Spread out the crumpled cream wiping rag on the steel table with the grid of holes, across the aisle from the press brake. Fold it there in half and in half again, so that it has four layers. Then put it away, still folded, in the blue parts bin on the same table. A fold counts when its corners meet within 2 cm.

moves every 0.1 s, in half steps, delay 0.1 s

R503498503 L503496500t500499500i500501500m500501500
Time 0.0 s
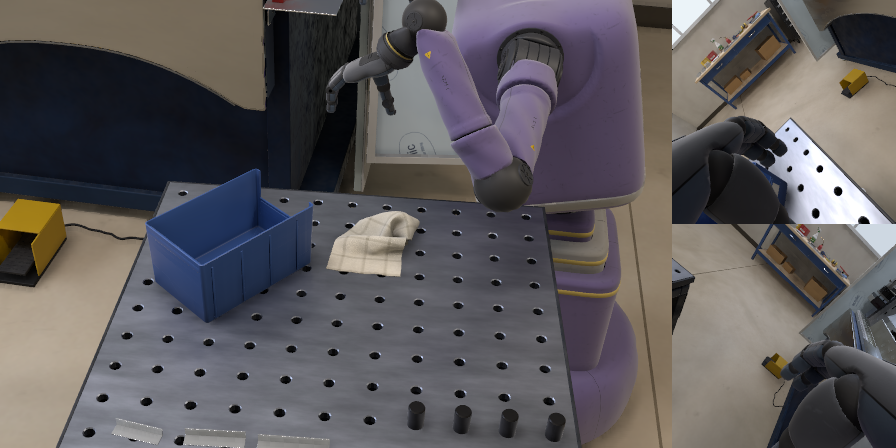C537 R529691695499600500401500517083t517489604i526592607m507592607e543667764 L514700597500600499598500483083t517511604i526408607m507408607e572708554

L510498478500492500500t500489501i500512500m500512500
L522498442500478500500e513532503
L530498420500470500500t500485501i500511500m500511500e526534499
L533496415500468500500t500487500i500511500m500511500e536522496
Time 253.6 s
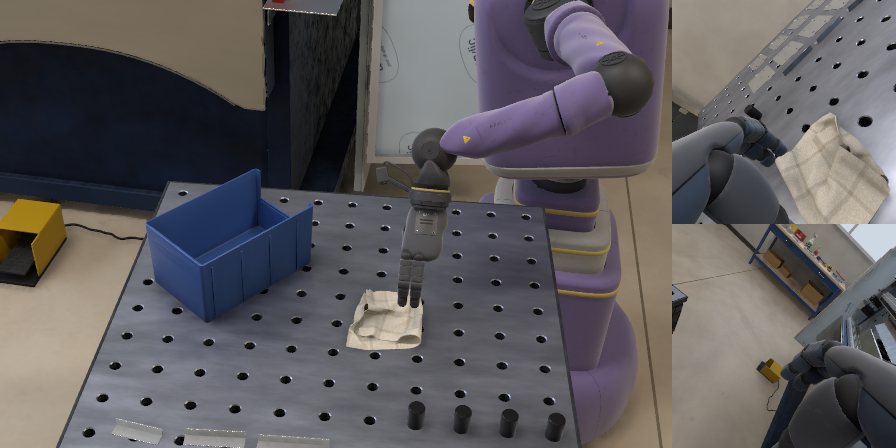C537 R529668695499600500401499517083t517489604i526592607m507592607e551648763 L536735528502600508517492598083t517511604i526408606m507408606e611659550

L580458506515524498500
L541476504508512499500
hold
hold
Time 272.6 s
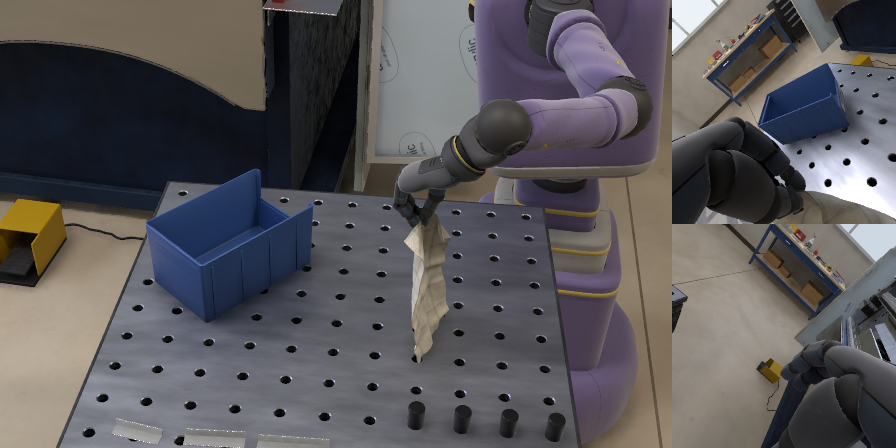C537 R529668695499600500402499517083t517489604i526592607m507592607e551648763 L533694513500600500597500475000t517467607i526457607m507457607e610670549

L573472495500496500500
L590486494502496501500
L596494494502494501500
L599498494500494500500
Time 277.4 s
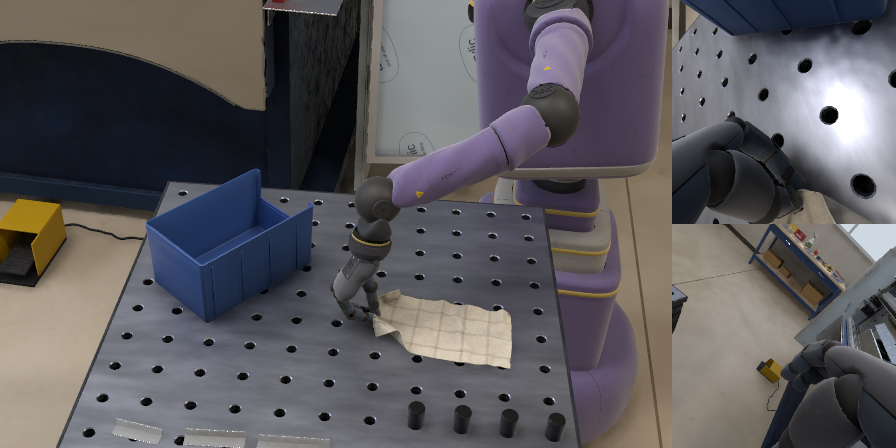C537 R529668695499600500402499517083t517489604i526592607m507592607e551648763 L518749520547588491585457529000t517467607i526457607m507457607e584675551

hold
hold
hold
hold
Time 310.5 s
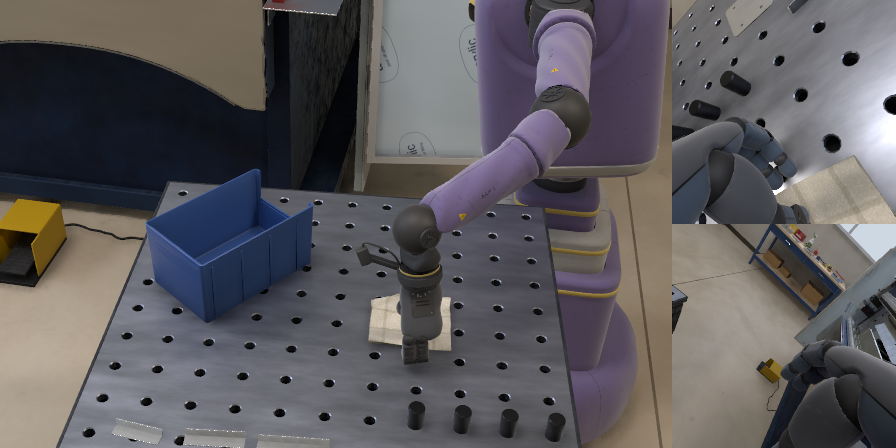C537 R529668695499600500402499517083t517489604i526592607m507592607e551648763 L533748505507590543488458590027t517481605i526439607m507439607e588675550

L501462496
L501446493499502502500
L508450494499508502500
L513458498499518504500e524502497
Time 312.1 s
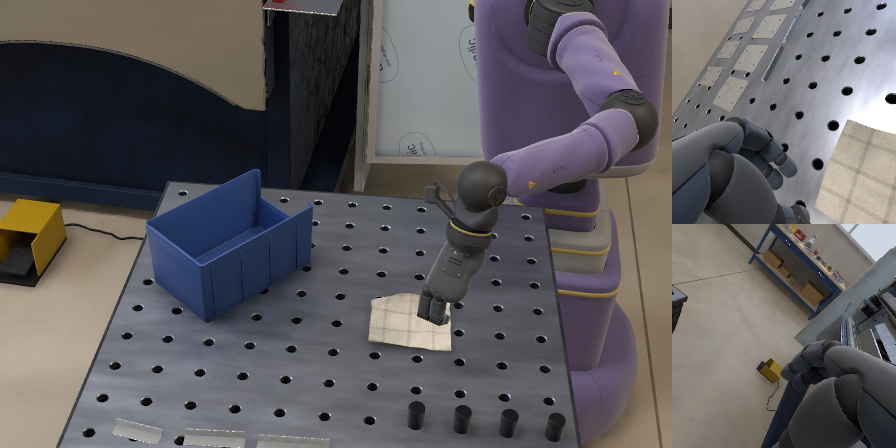C537 R529668695499600500401499517083t517489604i526592607m507592607e551648763 L545728503519595526554468578027t517481605i526439607m507439607e614676550

L523478501496532507500e524512506
L523478501498534506500
L523480501498534506500
L523480501496532507500
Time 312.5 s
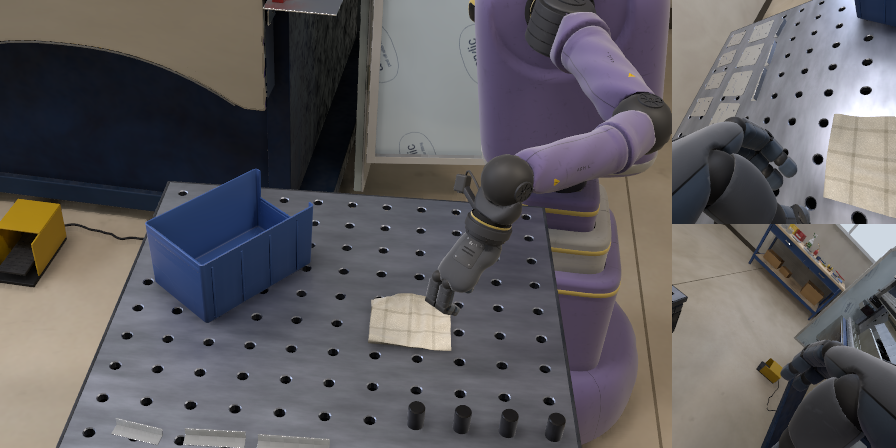C537 R529667695499600500402499517083t517489604i526592607m507592607e551648763 L550724503520596518573473562027t517481605i526439607m507439607e620678551

L521478503496532507500
L523478504495534506500
L524480503495534506500
L520482502498528506500
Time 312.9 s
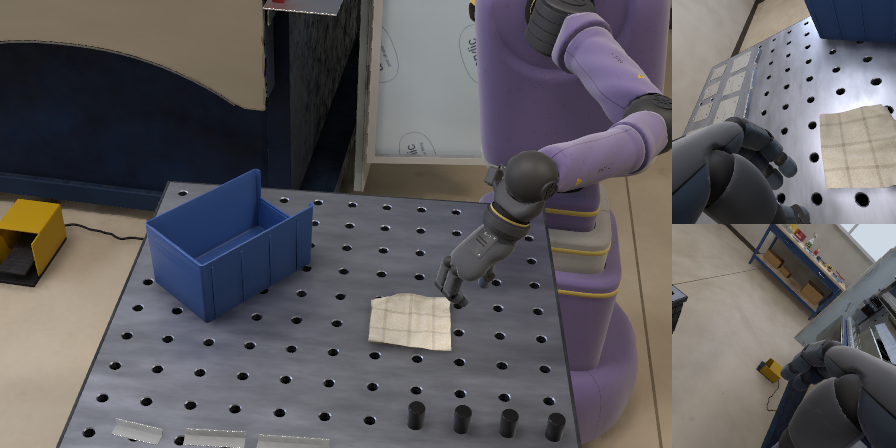C537 R529668695499600500402499517083t517489604i526592607m507592607e551648763 L554720503520597510588478543027t517481605i526439607m507439607e625679552

L511490502
hold
hold
L480520520498512506500t500504500i500496500m500496500
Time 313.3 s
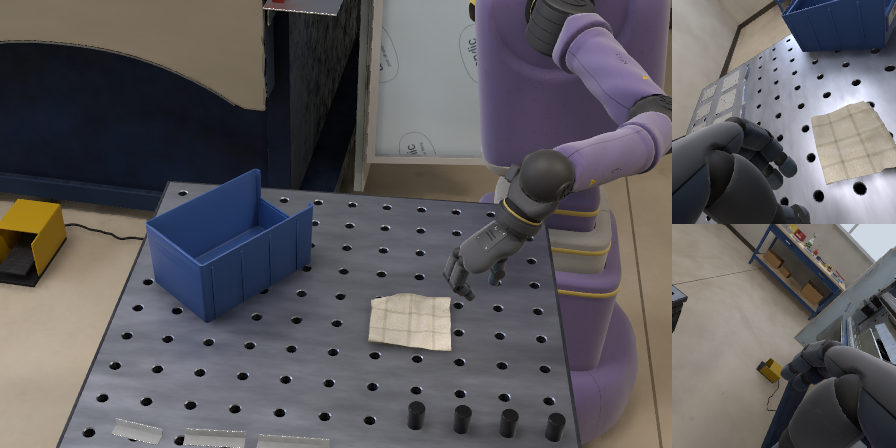C537 R529668695499600500402499517083t517489604i526592607m507592607e551648763 L557718503519598507593480531027t517481605i526439607m507439607e626680553

L457542537497526513500t500509500i500491500m500491500
L449552543498530514500
L447552542498530514500
L449550543497530516500
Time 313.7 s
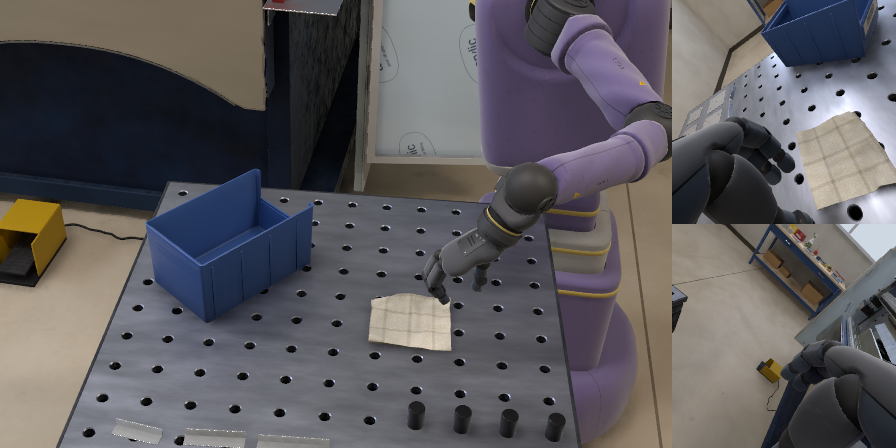C537 R529668695499600500402499517083t517489604i526592607m507592607e551648763 L549726508513599503598487517040t517487605i526432607m507432607e625684553

L450550541497530516500e476536500
L457552537498526514500
L466552529499520510500
L483552517500512506500
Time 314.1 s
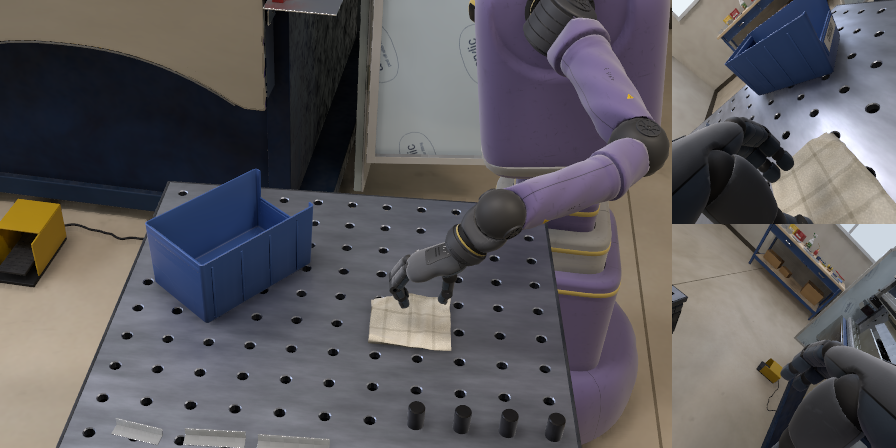C537 R529668695499600500402499517083t517489604i526592607m507592607e551648763 L537739517502600500600498495044t517489605i526430607m507430607e621691553

L495548506500504503500
L502538501
L503526503
L503512503
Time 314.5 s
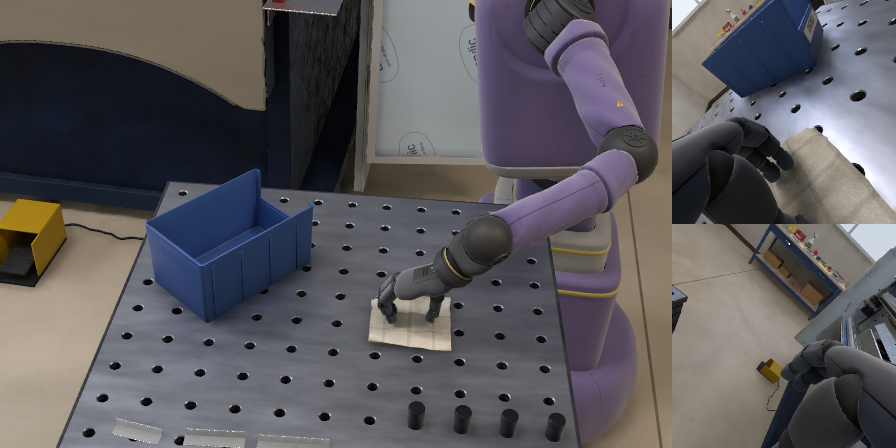C537 R529668695499600500402499517083t517489604i526592607m507592607e551648763 L535750519500600500599500490044t517490605i526430607m507430607e618694553

L504506501
Lt500499501
hold
Lt500494501i500505500m500505500
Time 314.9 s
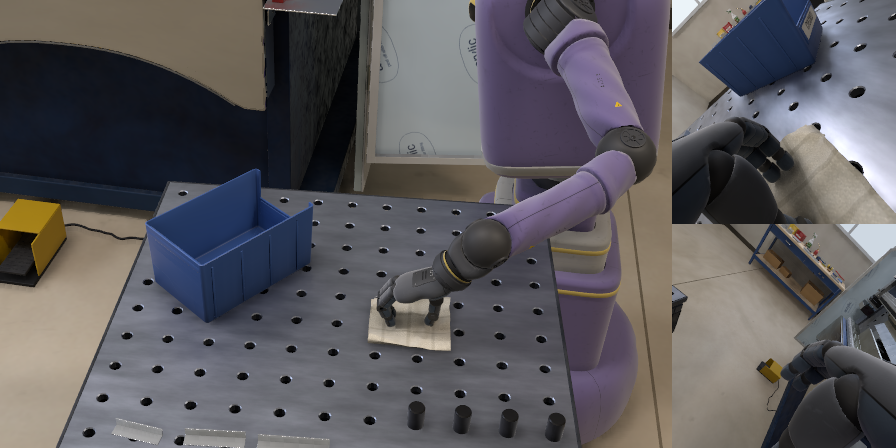C537 R530668695499600500402499517083t517489604i526592607m507592607e551648763 L534750519500600500599500490045t517491605i526430607m507430607e618694553

L504504501
L504502501t500495500i500505500m500505500
Li500505500m500505500
Lt500495500i500505500m500505500
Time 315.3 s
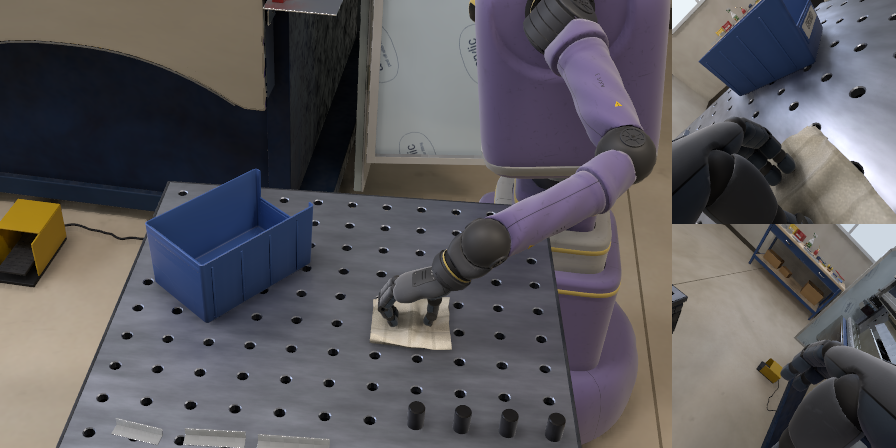C537 R529668695499600500401499517083t517489604i526592607m507592607e551648763 L534750519500600500599499490039t517488606i526435607m507435607e617694553

Li500505500m500505500
Lt500495500i500505500m500505500
L504502501t500494500i500505500m500505500
L504500501t500494499i500505500m500505500
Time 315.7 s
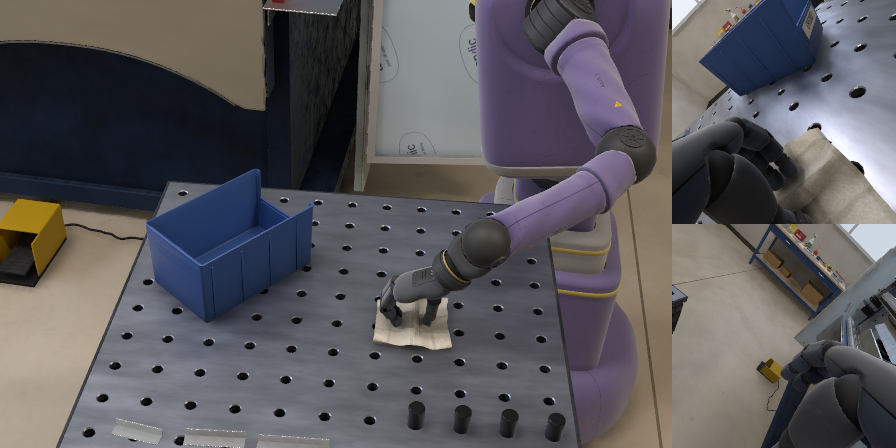C537 R529668695499600500401499517083t517489604i526592607m507592607e551648763 L534750519500600500599500490030t516486606i526441607m507441607e618694553

Lt500493499i500505500m500505500
Lt500494500i500505500m500505500
Lt500495500i500505500m500505500
Lt500495500i500505500m500505500
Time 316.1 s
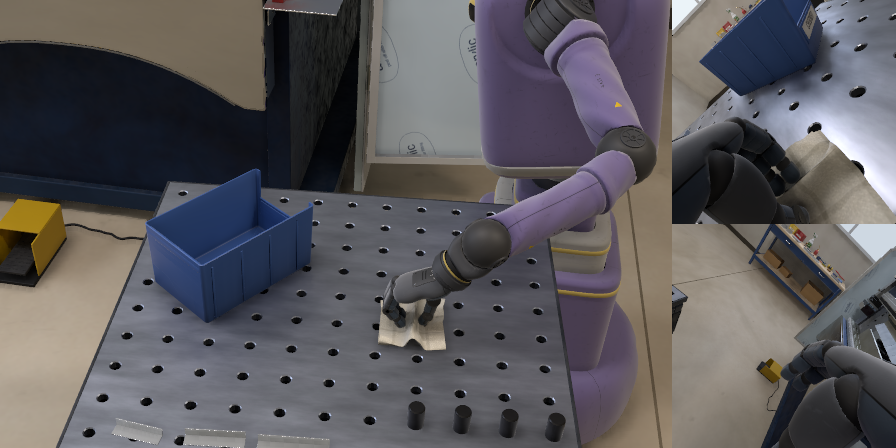C537 R529668695499600500402499517083t517489604i526592607m507592607e551648763 L534750519500600500599500490018t517480605i526447606m507447606e618694553

Lt500495500i500505500m500505500
L503498503t500495500i500505500m500505500
Lt500495500i500505500m500505500
Lt500494500i500505500m500505500
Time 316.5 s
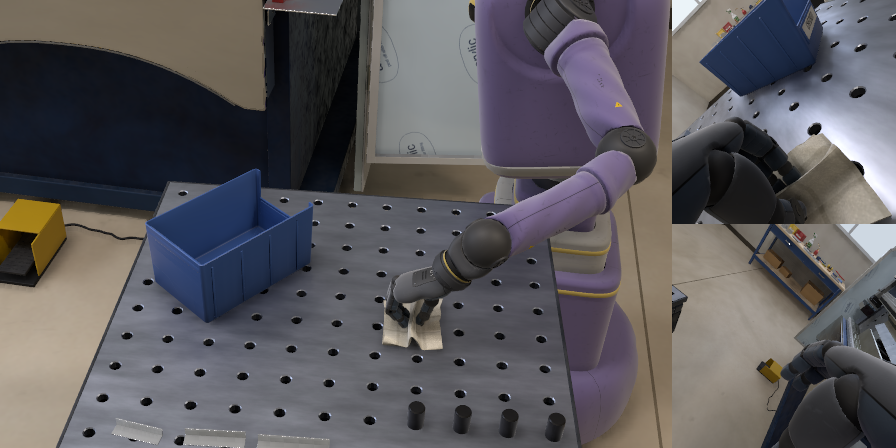C537 R529668695499600500402499517083t517489604i526592607m507592607e551648763 L534750519500600500599500490007t516475606i526453607m507453607e618694553

Lt500494500i500505500m500505500
Lt500494500
Lt501496499i500502499m500502499
Lt501491497i500505497m500504498
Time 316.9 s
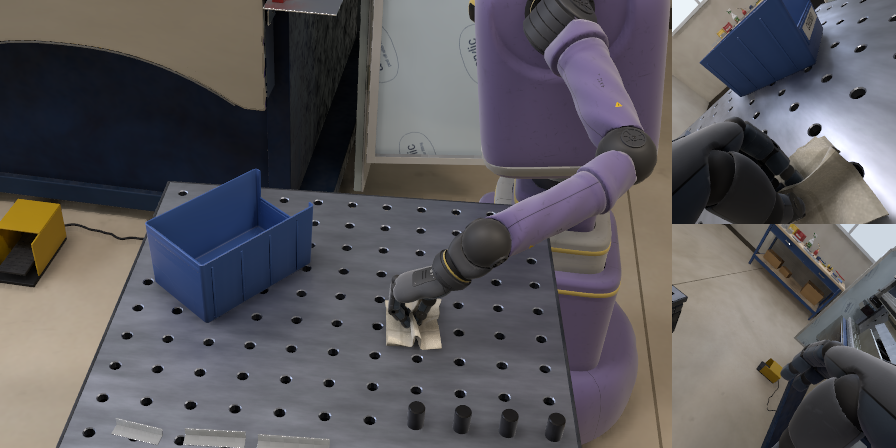C537 R529668695499600500402499517083t517489604i526592607m507592607e551648763 L534750519500600500599500490000t516472607i526457608m507457608e618694553

Lt501489497i500507497m500505498
L504488501
L504466501
L504448501t501491497
L503444503i500506497
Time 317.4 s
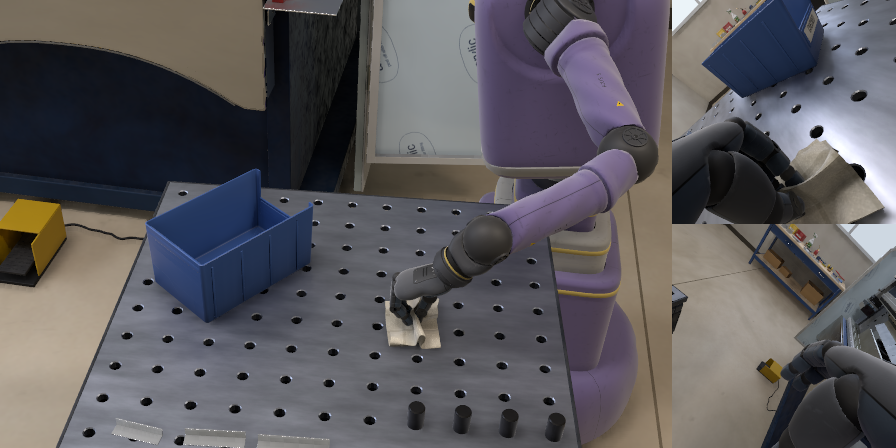C537 R529668695499600500402499517083t517489604i526592607m507592607e551648763 L534747519500600500599500490000t516471606i526457607m507457607e619693553

L503446503
L502446501
L503456500t501491498
hold
